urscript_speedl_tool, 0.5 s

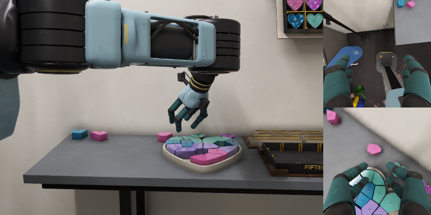R 63 269 1006, -29 87 41, 82 0 57, 39, tips 19 -28 131, 19 28 131, -19 27 131, -19 -27 131. L -518 -17 790, 4 98 19, 98 0 -19, 112, tips 19 66 131, 19 -66 131, -19 -66 131, -19 66 131. Base. Camera 1197, 0 22 98, 100 1 0

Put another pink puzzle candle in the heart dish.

speedl(in_tool([0.126, -0.100, 0.040, 0.04, 0.16, -0.07]), a=5) # right
rq_move(165) # right
set_thumb([0.000, 0.000, 0.000]) # right
set_index([0.000, 0.000, 0.000]) # right
set_middle([0.000, 0.000, 0.000]) # right
set_ring([0.000, 0.000, 0.000]) # right
speedl(in_tool([0.000, 0.000, 0.000, 0.00, 0.00, 0.00]), a=5) # left
rq_move(0) # left
set_thumb([0.000, 0.000, 0.000]) # left
set_index([0.000, 0.000, 0.000]) # left
set_middle([0.000, 0.000, 0.000]) # left
set_ring([0.000, 0.000, 0.000]) # left
set_base([0.000, 0.000, 0.000])
